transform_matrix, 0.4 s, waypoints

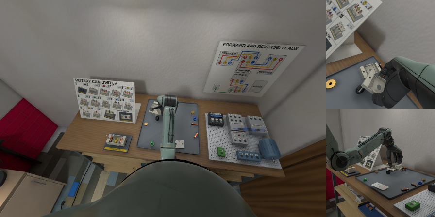R 660 141 76, 0 0 -100, 92 38 0, 51, tips 20 23 148, 27 93 150, 5 93 150, -16 87 146. Base. Camera 103 15 833, 60 13 -79, 21 -98 0
matrix: -0.383 0.924 0.004 0.660 0.924 0.383 -0.005 0.141 -0.006 0.002 -1.000 0.076; gripper: 0.051; thumb: 0.020 0.023 0.148; index: 0.027 0.093 0.150; middle: 0.005 0.093 0.150; ring: -0.016 0.087 0.146
base: 0.000 0.000 0.000

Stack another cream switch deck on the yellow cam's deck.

matrix: -0.239 0.971 -0.003 0.549 0.971 0.239 -0.004 0.245 -0.003 -0.004 -1.000 0.120; gripper: 0.036; thumb: 0.021 0.038 0.146; index: 0.027 0.083 0.148; middle: 0.005 0.088 0.149
